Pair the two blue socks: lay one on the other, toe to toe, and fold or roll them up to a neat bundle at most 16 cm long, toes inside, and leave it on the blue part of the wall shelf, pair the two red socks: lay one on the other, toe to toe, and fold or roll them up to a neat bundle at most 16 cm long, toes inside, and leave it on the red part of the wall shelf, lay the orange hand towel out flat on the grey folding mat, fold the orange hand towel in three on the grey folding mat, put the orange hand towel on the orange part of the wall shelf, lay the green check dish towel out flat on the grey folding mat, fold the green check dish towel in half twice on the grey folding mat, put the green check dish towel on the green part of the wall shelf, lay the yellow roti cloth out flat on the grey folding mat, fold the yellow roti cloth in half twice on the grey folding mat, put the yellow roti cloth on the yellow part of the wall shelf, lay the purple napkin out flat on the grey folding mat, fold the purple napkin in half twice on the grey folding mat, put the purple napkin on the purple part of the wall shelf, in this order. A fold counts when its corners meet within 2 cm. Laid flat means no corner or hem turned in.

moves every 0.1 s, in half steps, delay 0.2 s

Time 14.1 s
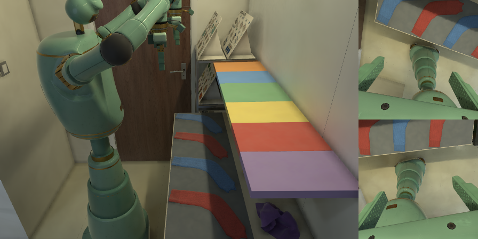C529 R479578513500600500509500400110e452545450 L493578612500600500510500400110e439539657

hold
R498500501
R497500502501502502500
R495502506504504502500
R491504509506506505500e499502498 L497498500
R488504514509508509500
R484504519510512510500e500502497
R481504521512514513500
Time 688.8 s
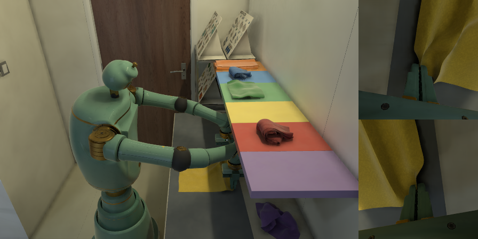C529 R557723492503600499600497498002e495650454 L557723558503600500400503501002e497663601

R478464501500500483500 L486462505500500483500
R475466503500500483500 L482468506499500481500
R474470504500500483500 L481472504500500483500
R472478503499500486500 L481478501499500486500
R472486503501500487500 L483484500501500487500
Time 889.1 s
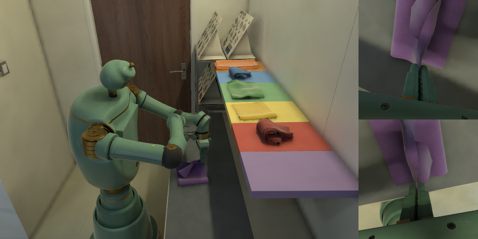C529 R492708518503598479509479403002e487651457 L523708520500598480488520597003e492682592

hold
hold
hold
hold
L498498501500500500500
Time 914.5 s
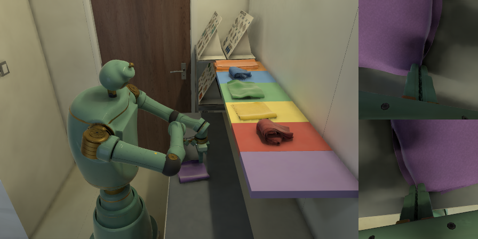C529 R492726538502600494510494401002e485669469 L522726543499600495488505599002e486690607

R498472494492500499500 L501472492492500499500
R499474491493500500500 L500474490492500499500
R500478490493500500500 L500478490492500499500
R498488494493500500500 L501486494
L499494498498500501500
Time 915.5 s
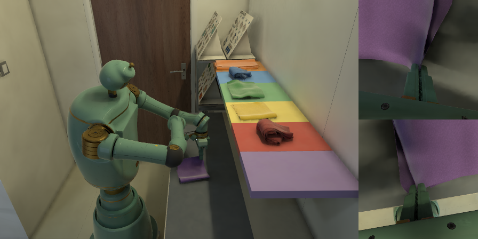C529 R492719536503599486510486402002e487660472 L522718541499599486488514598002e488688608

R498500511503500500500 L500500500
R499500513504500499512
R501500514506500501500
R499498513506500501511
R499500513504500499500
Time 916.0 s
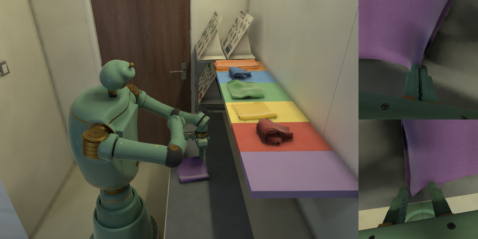C529 R492719540502599490510490401045e487661473 L522718541499599486488514598002e488688608

R499500513503500500504e496514505
R499500508
R498502504497500500500
R500506500488500497500
R500508497480500497500
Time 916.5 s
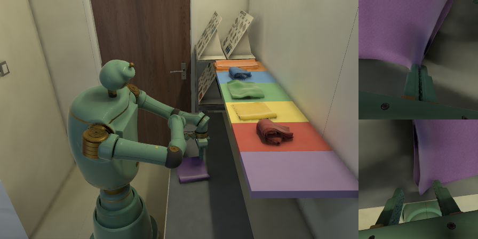C529 R492719542502600491510491401050e487663475 L522718541499599486488514598002e488688608

R499510496476500498500
R499508496476500498503
R499508498476500498500
R499508498478500496495
R500504500486500498500
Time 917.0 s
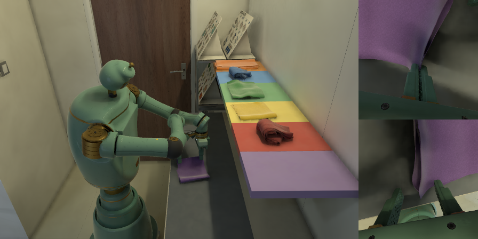C529 R492722541504595470510469405053e487658486 L522718541499599486488513598002e488688608

hold
R499498498
hold
hold
hold
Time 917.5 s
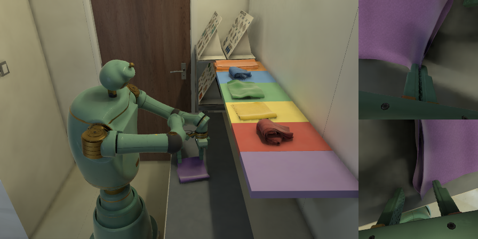C529 R492722541505593464510464407048e487656490 L522718541499599486488514598002e488688608

hold
hold
R497502500
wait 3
R499500498500500500494
hold
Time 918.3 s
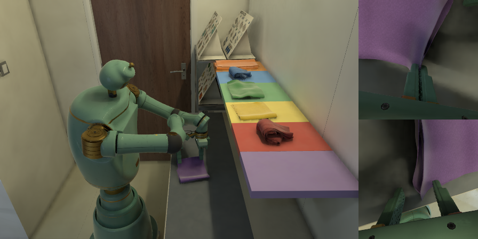C529 R492723541505593464510464407048e487656490 L522718541499599486488514598002e488688608

hold
hold
R500498500500500500494
R499498498
R499498498500500500494
R499500498
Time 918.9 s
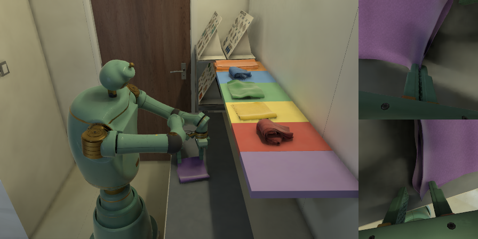C529 R492723541505593464510464407036e487656490 L522718541499599486488514598002e488688608

R499500498500500500494
hold
R500498497
R500498497500500500494
R499500498
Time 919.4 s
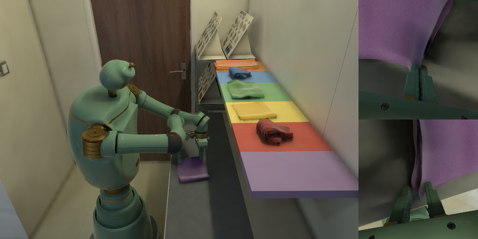C529 R492723540505593464510464407024e487656489 L522718541499599486488514598002e488688608

R497500500500500500494
hold
R499498498
hold
hold
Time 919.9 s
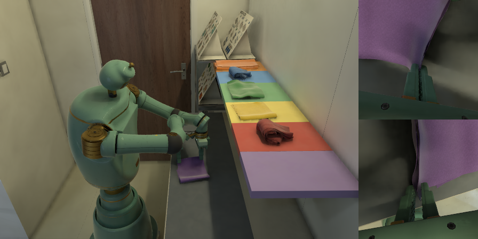C529 R492723540505593464510464407012e487656489 L522718541499599486488514598002e488688608

R499500498500500500496
hold
hold
hold
R499498498500500500497
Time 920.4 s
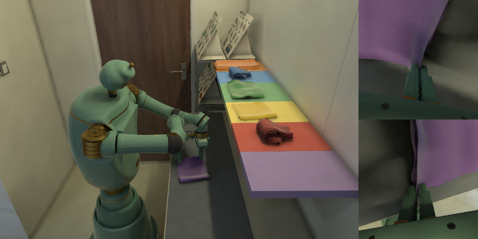C529 R492723540505593464510464407006e487656488 L522718541499599486488514598002e488688608

R499500498
hold
hold
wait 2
R498486497 L500492497492498499500
R497472492 L501484494486498498500
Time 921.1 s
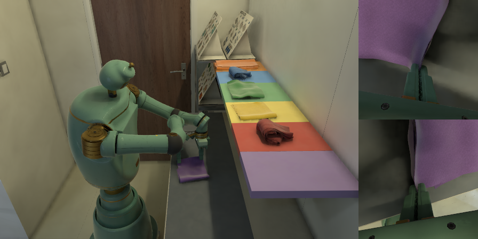C529 R492723539505593464510464407002e487656488 L522718541499599486488514598002e488688608

R499466488502498499500 L499480496483498497500
R499464486e506480478 L500478493482498498500
R500462483501498502500 L499474491480498497500
R500464480501498502500 L497472490482498498500e490512503
R499460478500498500500 L499466486490498500500
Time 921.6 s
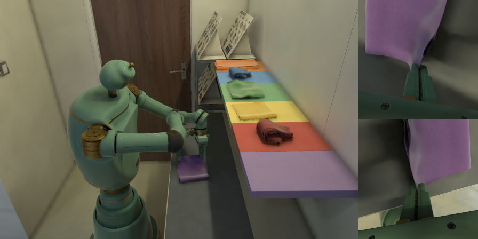C529 R491715537506594465511465407002e489650483 L523714539502596472486528595002e485691611

R500456473500498500500 L502460479497498500500
R504456468498498501500 L503456470500498500500
R507458465498498501500 L505456462500498500500
R507460465500498500500 L504458460500498500500
R505464462501498502500e497480458 L502462462500496500500
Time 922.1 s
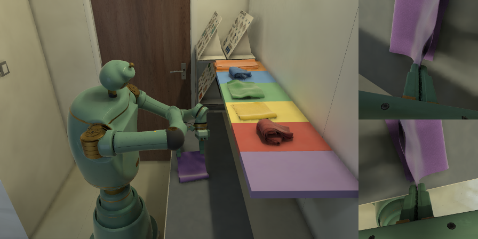C529 R492703529506594466513465407002e489640475 L523703533503594466484534593002e490685606

R505464459503498500500 L502464459502498499500
R506466454503498500500 L506464457503498500500
R508470450503498500500 L506472454503498500500
R508478450503498500500 L508482453504498499500e510478449
R509488451504498502500 L509488454504498499500
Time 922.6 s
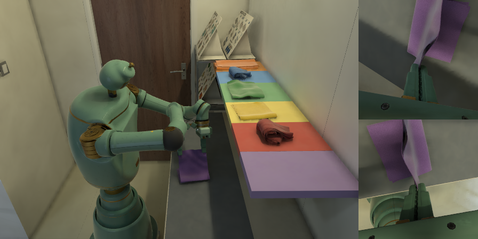C529 R494694517507595469515468407002e487634461 L525693521503595468482532593002e496675596

R511496450504498502500e486518443 L511492453504498499500
R509498451506498501500 L511494453506498501500
R508498453506498501500 L508496453506498501500
R505502455 L507502458504498499500
R505506459504500499500 L506508464504498499500
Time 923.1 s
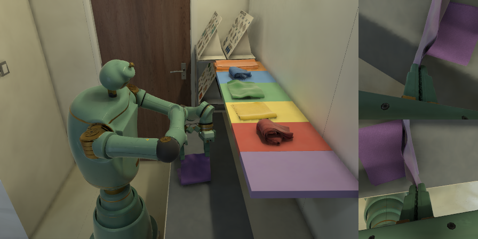C529 R497691504506596474518473405002e483637445 L528691508502596474480526594002e496668580

R506514464506500501500 L507514465504500499500
R505522467504500502500 L507520465504500499500
R505526469503500500500e482540468 L507522468
R506526474504500499500 L505522472502500499500
R503516483 L500514483
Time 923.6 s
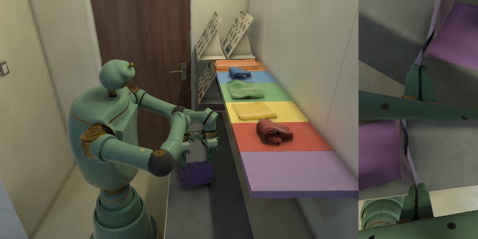C529 R499695493505597478518477404002e478645434 L530695498502598478480522596002e494666568

L498504494500500500500
hold
hold
hold
hold
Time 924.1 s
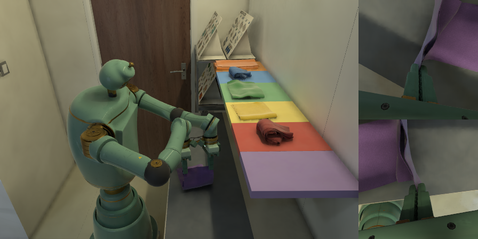C529 R500698490506598479518479404002e476647432 L530698495502598479480521596002e493666566

R498500501
hold
hold
hold
hold
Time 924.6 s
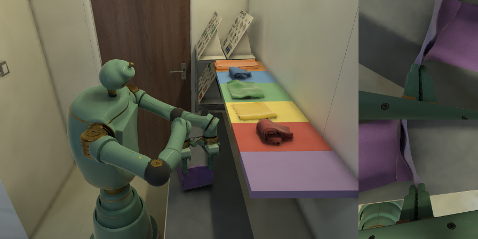C529 R500698490506598479518479404002e476648432 L530698495502598479480521596002e493666566

R497500512497500500500 L497502512497500500500
R495504523494500499500 L493506525494500499500
R494506529492500499500 L491508531492500499500e504538539
R494508529492500499500 L491510531492500499500
R492510530492500499500 L494514529492500499500
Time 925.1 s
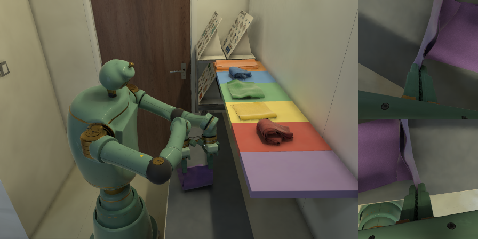C529 R499699493506597476518476405002e479646437 L529698498503597476480524595002e493671572

R491514531490500497500 L494518529492500499500
R493516532489500498500 L493522532490500500500
R495520533489500498500 L495526533489500498500
R495526533490500497500 L493528532489500498500
R495528533489498495500 L492528530489500498500
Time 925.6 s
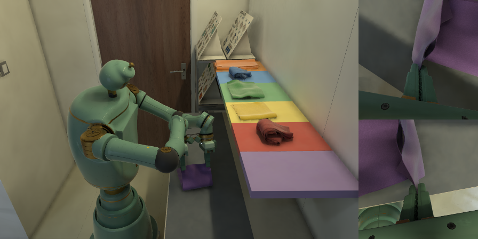C529 R497704503508594466517465408002e485644450 L527704508505594466481534592002e492682585

R493526532488498497500e515512556 L492526530488500497500
R492524530489500498500 L492526533486500498500
R492524530489500498500 L493524532487500499500
R492522530488500497500 L493520527487500499500
R491522529488500497500 L493520527488500497500
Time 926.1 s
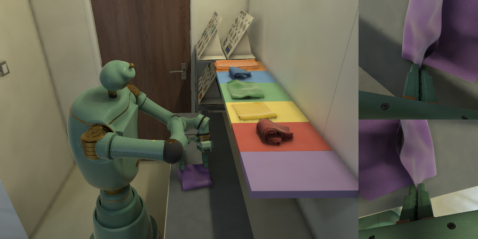C529 R496711511510589455517454413002e489646465 L526712516507589455481545587002e486693597

R493520527489500498500 L494520529488500497500e465532530
R493518525489500498500 L496518525489500498500
R495516521490500497500 L495514521490500500500
R498508511 L497508512
hold
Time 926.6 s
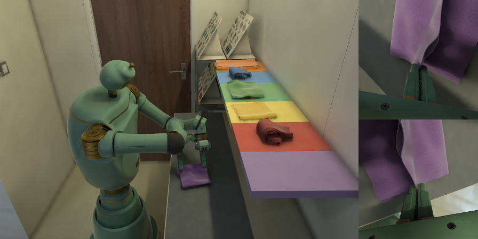C529 R494717518512583446515445418002e489648480 L524716523508584446482554582002e477701605

L499500498
hold
L498500501499500498500
R498500501498500501500
R495502503494500499500 L497502502496500498500
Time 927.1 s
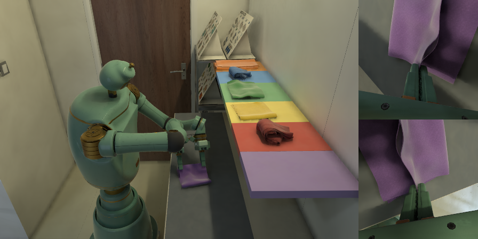C529 R494717519512583445515444418002e489648481 L524717524508583445482556581002e477701606

R495504506492500499500 L496504508492500499500
R494506509490500497500 L495506511490498500500
R493506510490500497500 L495506511489498498500
R494508509489500498500 L494508512489500498500
R494508512489500498500e491510536 L495508513489500498500
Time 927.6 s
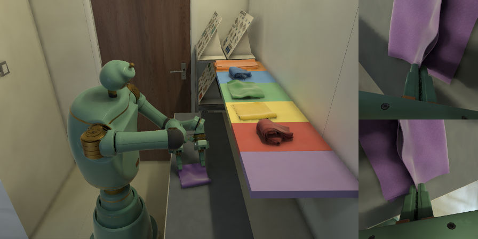C529 R493719521513578439514438423002e488647488 L523719526510579439482562577002e472705609

R493508515489500498500 L496508515488500497500
R493508515489500498500 L495508513488500497500
R495510513488500497500 L495508513489500498500
R499508513490500497500 L498506514490500497500
R499506513492500499500 L499506513490500497500
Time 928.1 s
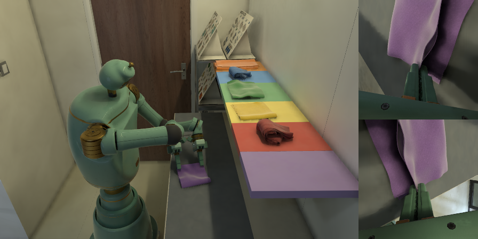C529 R492722524515570431513429431002e485649498 L522721530512571431484570570002e465708613

R498504511493500497500 L498506511492500499500
R497500507496500498500
hold
hold
hold
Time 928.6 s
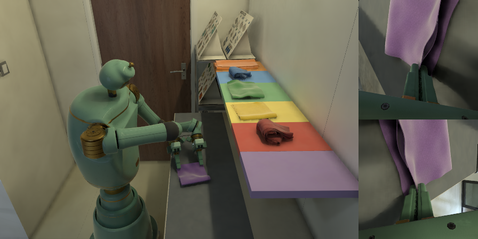C529 R491723527515567427511425434002e483650504 L522722532513567427485574566002e461710615

hold
R498500504 L497498502
R497500507 L496498505
R497502510503500500500 L499500506503500500500
R497502510503500500515e500510497 L501500504503500500515
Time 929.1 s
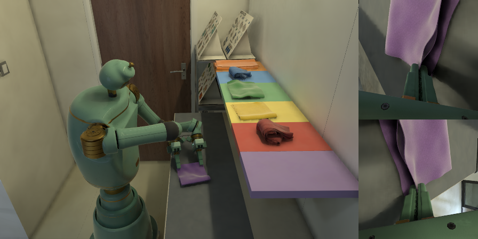C529 R491723527515567427511426434002e483650505 L522722533513567427485574566002e461710616

R498498501503498500507 L500496500501500502507
R499496496 L500494497501502502510
R503494493502500499509 L501492494
R500492493502500499518 L501492494501500502516
R500492493502500499500 L501492494501500502500
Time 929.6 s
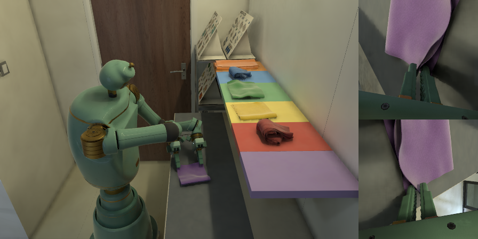C529 R491722528516568429512427433008e484650503 L522721533511569428485573567018e463709616

R501492494502500499508 L503494493501500502508
R499492496502500499500 L503494493503500500500
R499494496503500500508 L501494494503500500508
R501492494503500500500 L499494496503500500500
R501492494503500500508 L499494496503500500508
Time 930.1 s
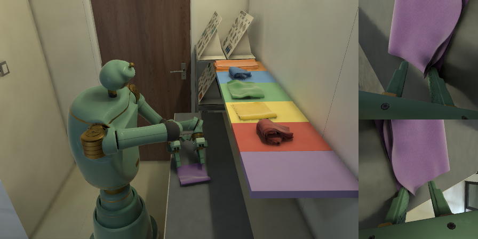C529 R491720526516570430512428431042e485648500 L523720531511570430484571568042e465708615

R498494494503500500500 L501492494503500500500
R498494494503500500500 L501492494503500500500
R499496496503500500500 L499494496503500500500e507498490
R500498500506500501500 L499496498506502501500
R497500510510500503500 L497500507510502503500
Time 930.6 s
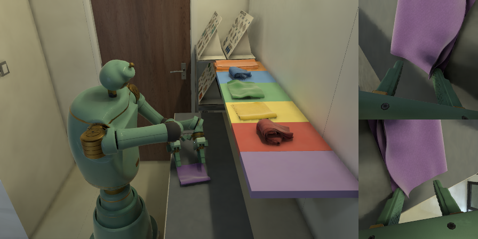C529 R492719525516572432512430429050e486647497 L523718530510572432483569570050e468707613

R496500518514500502500 L496502518514500502500
R495500521514500502500 L494500522516500501500
R495498521515500504500 L494498522515500504500
R494494519520500503500e505514477 L495494521518500504500
R496490518521500502500 L496488518522500504500
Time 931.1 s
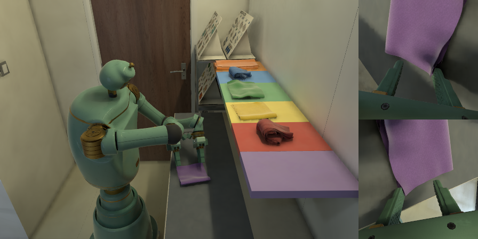C529 R491719529514579440514439422050e487649494 L522718533508579440483561578050e472703616

R494484516522500504500 L496484518522500504500
R493482515521500505500 L497482517521500505500
R496484508521498505500 L499482508521502505500
R497484500521498505500 L500480500522502504500
R501482494521500505500e504516450 L498478494522500504500
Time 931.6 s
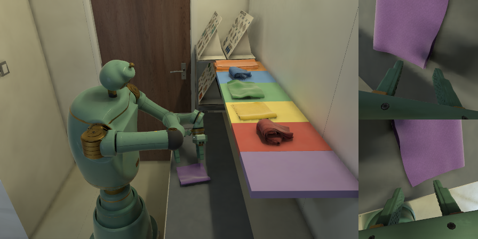C529 R489715533511591459517458411050e488650485 L521714539505591458481542589050e481694616

R504480495521500505495 L498478494521500505495
R504480495520500503500 L499480496521500505500
R499480496520500503500 L499482496520500503500
L499490496512500503500
R499496498503500500500 L499496498
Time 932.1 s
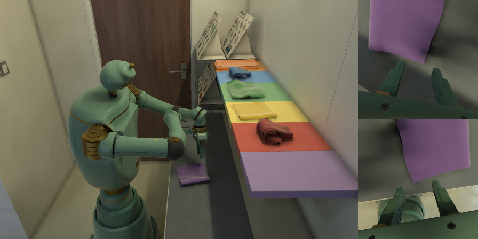C529 R490710532508597476518475405045e489654472 L521710537502597476479524595045e491682611

hold
hold
hold
hold
hold
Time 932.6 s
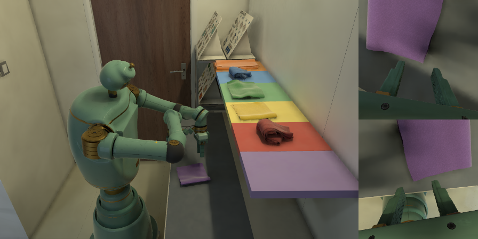C529 R490709532507598480518479404045e489654471 L521709537500598479479520596045e492680610

R511502487503500500506 L500494507498496497500
R522506472507500503514 L499490516497492495500
R527510466508500504500 L498488518497488495500e489506523
R529512465508500504508 L498488521495486496500
R528514467508500501500e484538457 L496484525494484495500
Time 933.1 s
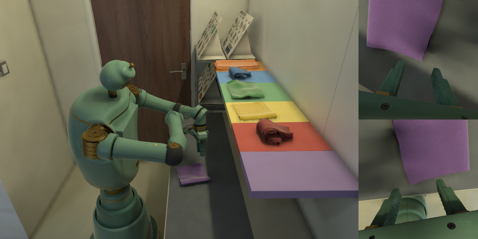C529 R493710528506598483519482403059e487657464 L521708539504597478475522594045e490681614

R523516471508500501510 L494484526495484494500
R520516476510500503500 L495484523495484494500
R518516480510500503500 L496486522495484494500
R513518483510500503500 L496488522495480494500
R509520489507500503505 L494490519494478492500
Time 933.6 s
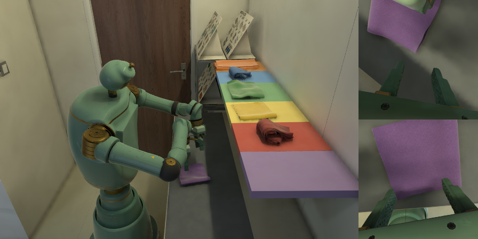C529 R500714520503600492519491402077e483667454 L521704546513596474463529588045e487681622

R506520491504500502500 L490490517493478493500
R504520492503502500500 L487490519491478491500
R504522495503500500500 L486490518493478490500
R503520498503500500503 L485494513494478492506
R502518499503500500500 L487496512495480494500
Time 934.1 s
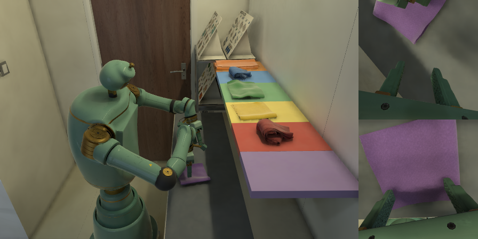C529 R503720517500600497519497402082e480673450 L518701552527592472448539576045e483681630

R500516500503500500500 L487496509495484494500
R498508501503500500500 L492496506498490497497
hold
R499500498
hold
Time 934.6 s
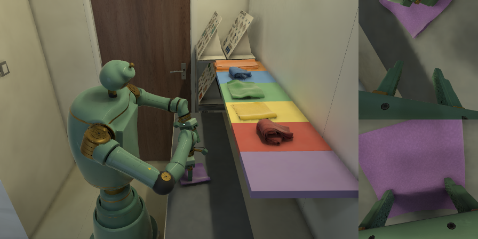C529 R503724517500600499519499402085e478676450 L515700554536589473440544566048e481681633

hold
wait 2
R500500500
R500502500
R498502501
R498502501
